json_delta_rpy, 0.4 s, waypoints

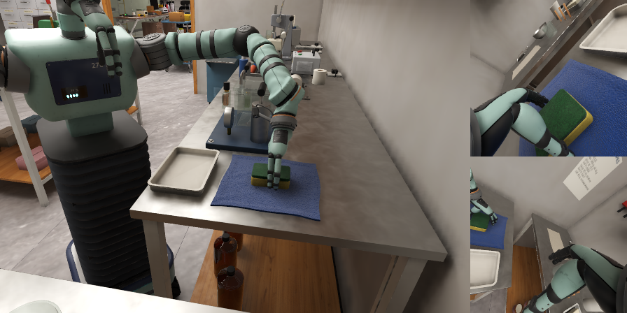R 467 -11 299, 0 0 -100, 100 0 0, 81, tips 13 -10 103, 18 89 104, 3 90 105. L 628 302 29, -1 1 -100, -71 71 1, 81, tips 12 11 103, 18 -89 104, 3 -90 105. Camera 1082 -151 427, -71 52 -48, 58 82 3

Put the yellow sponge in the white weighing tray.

{"right": {"position": {"x": 0.1, "y": 0.0, "z": -0.1}}, "left": {"position": {"x": 0.0, "y": 0.0, "z": -0.1}, "grip": 0.78, "thumb": {"thumb_x": 0.0, "thumb_y": -13.5, "thumb_z": 1.5}, "index": {"index_x": -0.1, "index_y": 15.8, "index_z": 1.5}, "middle": {"middle_x": 0.0, "middle_y": 12.4, "middle_z": 0.0}}}
